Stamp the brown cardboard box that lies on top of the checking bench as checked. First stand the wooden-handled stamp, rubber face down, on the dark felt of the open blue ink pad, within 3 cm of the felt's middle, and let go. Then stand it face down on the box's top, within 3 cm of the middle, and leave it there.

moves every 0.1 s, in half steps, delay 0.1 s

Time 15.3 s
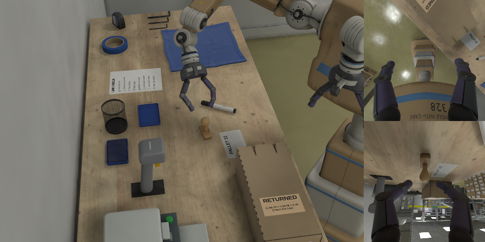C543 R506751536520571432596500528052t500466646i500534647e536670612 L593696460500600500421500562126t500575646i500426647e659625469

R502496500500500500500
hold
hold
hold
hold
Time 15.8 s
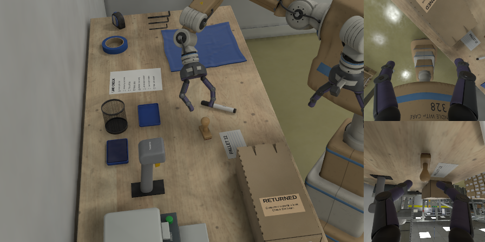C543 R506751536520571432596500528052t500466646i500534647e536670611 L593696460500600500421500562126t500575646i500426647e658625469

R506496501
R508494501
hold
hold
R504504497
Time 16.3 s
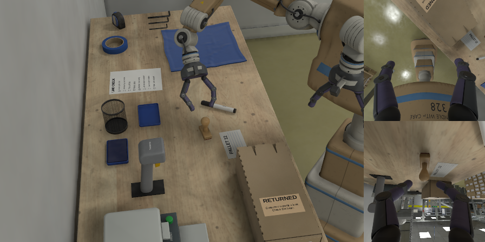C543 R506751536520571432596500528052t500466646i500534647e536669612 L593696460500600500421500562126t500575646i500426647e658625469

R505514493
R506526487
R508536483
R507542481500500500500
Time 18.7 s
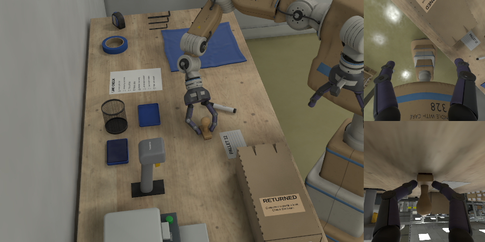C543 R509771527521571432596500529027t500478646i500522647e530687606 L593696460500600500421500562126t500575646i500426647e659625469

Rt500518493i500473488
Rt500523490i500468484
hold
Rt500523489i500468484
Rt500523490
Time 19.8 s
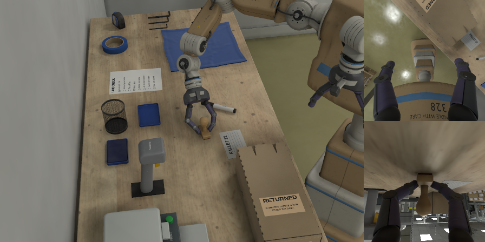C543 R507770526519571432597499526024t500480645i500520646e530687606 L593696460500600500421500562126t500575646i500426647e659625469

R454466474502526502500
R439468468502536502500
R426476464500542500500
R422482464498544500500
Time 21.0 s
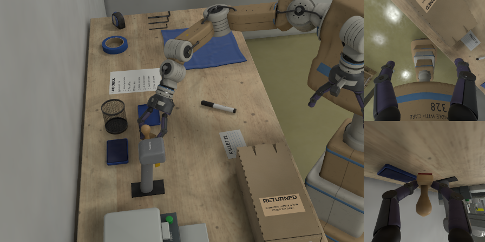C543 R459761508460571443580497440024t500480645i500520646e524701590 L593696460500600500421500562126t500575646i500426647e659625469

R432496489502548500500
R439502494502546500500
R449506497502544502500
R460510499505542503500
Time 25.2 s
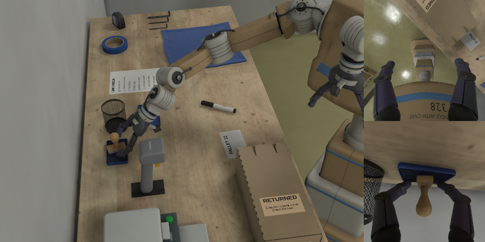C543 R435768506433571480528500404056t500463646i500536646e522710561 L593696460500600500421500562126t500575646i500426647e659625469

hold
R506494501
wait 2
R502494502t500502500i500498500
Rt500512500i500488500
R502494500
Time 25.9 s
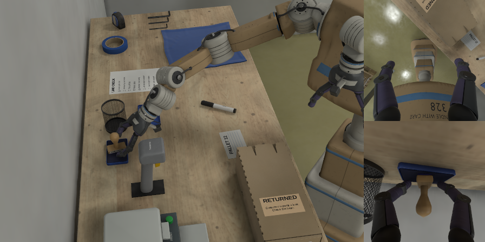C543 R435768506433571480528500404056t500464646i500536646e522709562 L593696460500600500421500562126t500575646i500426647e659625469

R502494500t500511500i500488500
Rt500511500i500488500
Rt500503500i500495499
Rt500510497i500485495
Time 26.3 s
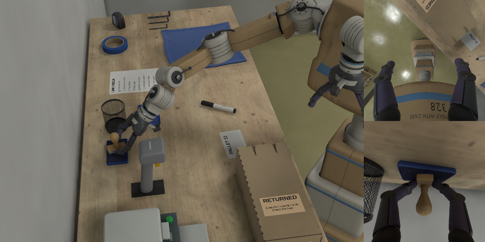C543 R435768506433571480528500404028t500478646i500522647e522709561 L593696460500600500421500562126t500575646i500426647e659625469

Rt500518492i500473487
Rt500523489i500468484
Rt500522490i500469485
Rt500523490i500468485
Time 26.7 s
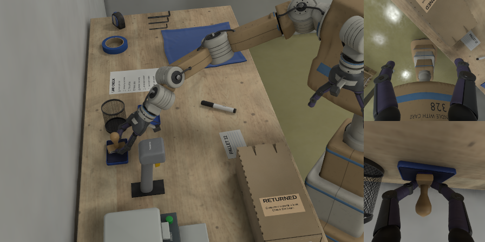C543 R435768506433571480528500404024t500480645i500520645e522709561 L593696460500600500421500562126t500575646i500426647e659625469

Rt500522491
R506494501
R508492499500496500500
R512488498500490500500
R520484495498482500500
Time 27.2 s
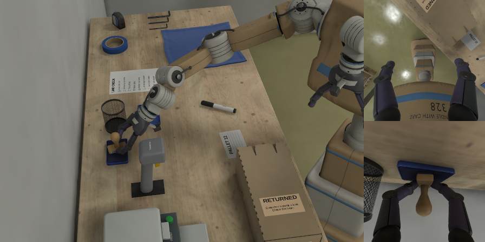C543 R435767506433571478531500405024t500480645i500520646e522709562 L593696460500600500421500562126t500575646i500426647e659625469

R525480493498474500500
R534472485498466500500
R546466480498460500500
R561460472498456500500
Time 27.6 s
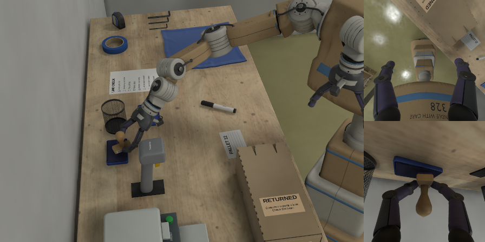C543 R441763503439571464550499413024t500480645i500520646e522708569 L593696461500600500421500562126t500575646i500426647e659625469

R576458467498456498500
R588456466498460498500
R592458465500466498500
R596464465500470500500
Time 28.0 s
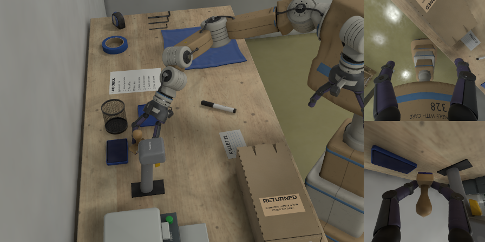C543 R458755496452570447573498432024t500480645i500520646e522704578 L593696460500600500421500562126t500575646i500426647e659625469

R598466464500472500500
R600466464500474498500
R600466462500476498500
R600468460500476500500
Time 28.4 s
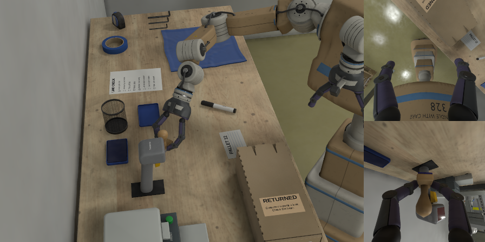C543 R478748488463570439585499447024t500480645i500520646e522702582 L593696460500600500421500562126t500575646i500426647e659625469

R600470460500476500500
R599470458500476498500
R599472454500476498500
R596474452500478500500
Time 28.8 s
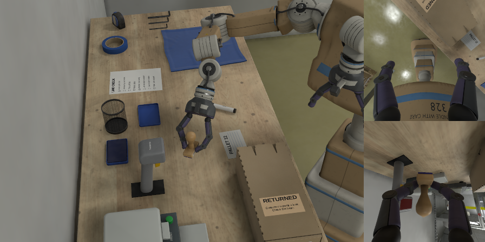C543 R502742478476570433594499465024t500480645i500520646e521703577 L593696460500600500421500562126t500575646i500426647e658625469

R594476451500478500500
R594480449500478498500
R594482447500480498500e497500436
R593486445500482500500e499492432
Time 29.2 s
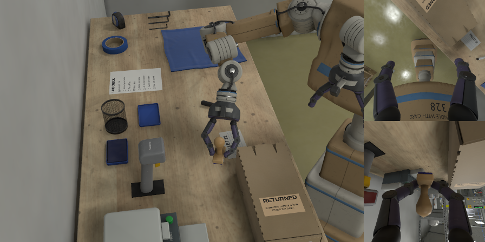C543 R520739468485570430598498478024t500480645i500520646e521704568 L593696460500600500421500562126t500575646i500426647e658625469

R591490445500482500500e503490431
R589496443500482500500e507496430
R587500442500484500500e509492430
R578504447500486500500e513496436
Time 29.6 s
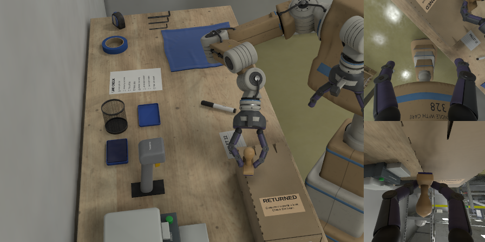C543 R541739454495570429600499492024t500480645i500520646e522702549 L593696460500600500421500562126t500575646i500426647e658625469

R566506455500486502500e517506445
R554508464500488502500e516510457
R545508474500492502500
R530506484500494502500
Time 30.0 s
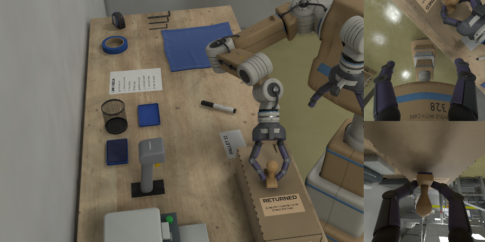C543 R552741446500571429600500500024t500480645i500520646e525703541 L593696460500600500421500562126t500575646i500426647e658625470

R519504491
R510500497498498500500
hold
hold
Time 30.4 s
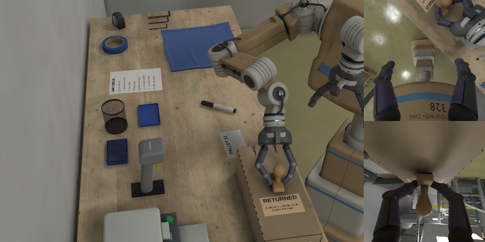C543 R555742444501570429600500502024t500480645i500520646e526704537 L593696460500600500421500562126t500575646i500426647e658625469

hold
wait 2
R502498502
hold
hold
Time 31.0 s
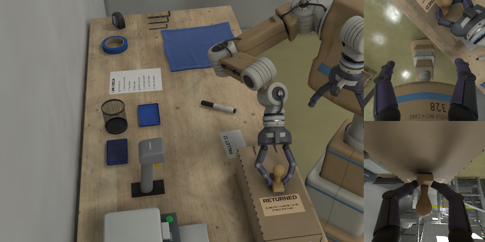C543 R555742445501570429600500502024t500480645i500520646e526704538 L593696460500600500421500562126t500575646i500426647e658625469

hold
R504500501
R504504501
R502506500
R502508500
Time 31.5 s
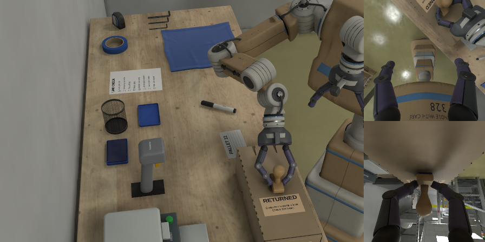C543 R555743445502570429600500502024t500480645i500520646e526705538 L593696460500600500421500562126t500575646i500426647e658625469

R504508501
R504506501
R504506501
R504510501
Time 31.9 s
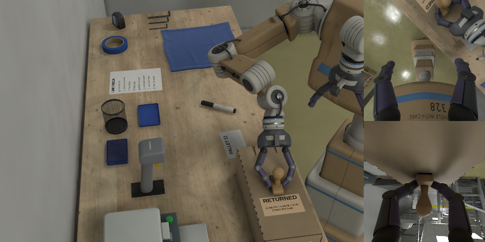C543 R555745444501570428600500502024t500480645i500520645e526706539 L593696461500600500421500562126t500575646i500426647e658625469

R502496500
R502496502
hold
R504498501
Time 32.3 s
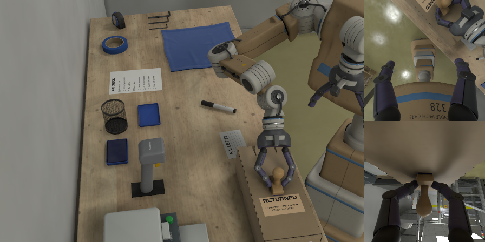C543 R555745444501570429600500502024t500480645i500520646e526706539 L593696460500600500421500562126t500575646i500426647e658625469

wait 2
Rt500517493i500475490
Rt500506498i500491498
Rt500499500i500501500
Rt500497500i500503500
Rt500495500i500505500
Rt500487500i500513500
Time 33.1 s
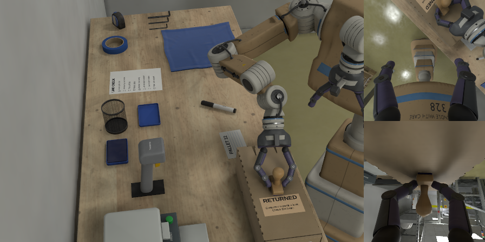C543 R555745445501570429600500502029t500477645i500523646e526706539 L593696460500600500421500562126t500575646i500426647e658625469

Ri500511500
hold
Rt500498500
hold
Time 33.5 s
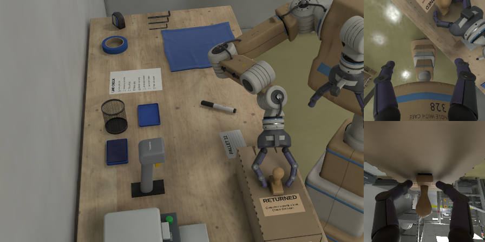C543 R555745444501570429600500502051t500466645i500533646e526706539 L593696460500600500421500562126t500575646i500426647e658625469

R502494502
R503486504i500500501
R503474508
R504460514
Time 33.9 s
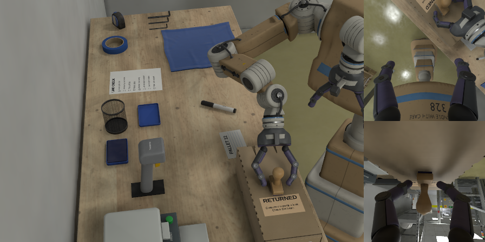C543 R555743445502570429600500502053t500466645i500535646e526705539 L593696460500600500421500562126t500575646i500426647e658625469

R503450520e490456499
R502438528e483432508
R501430538e479418521
R501422552e481406535
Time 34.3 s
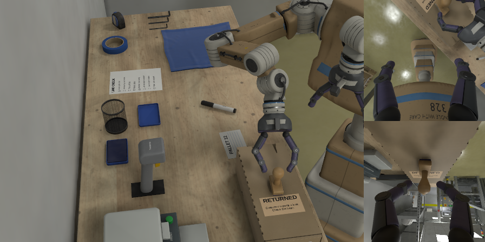C543 R555730451501570428600500502052t500466645i500534647e522692541 L593696460500600500421500562126t500575646i500426647e658624469

R502420562e482402547
R502428560e489414554
R503440554e495430553
R503460540e501450540
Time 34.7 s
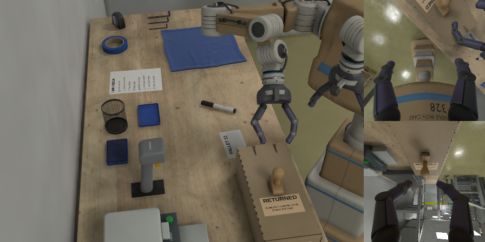C543 R555717462501570428600501502052t500466645i500534647e520676549 L593696461500600500421500562126t500575646i500426647e658624469

R503472524
R504486512
hold
hold
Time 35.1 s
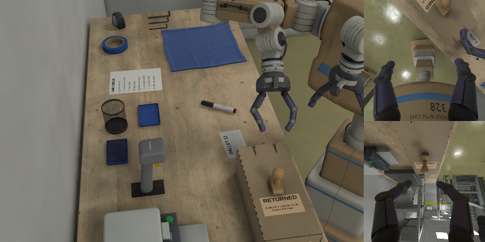C543 R555712467501570429600500502052t500466645i500534647e520669556 L593696460500600500421500562126t500575646i500426647e658625469

hold
hold
hold
hold
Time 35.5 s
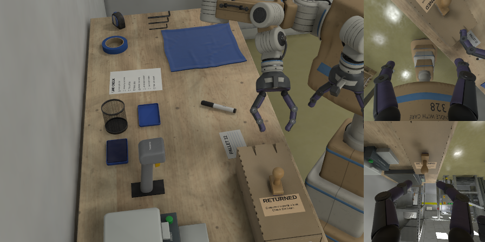C543 R555712467501570429600500502052t500466645i500534647e520669556 L593696460500600500421500562126t500575646i500426647e658625469

hold
hold
hold
hold
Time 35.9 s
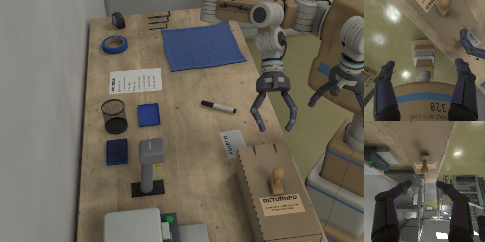C543 R555712467501570429600500502052t500466645i500534647e520669556 L593696460500600500421500562126t500575646i500426647e658625469

done
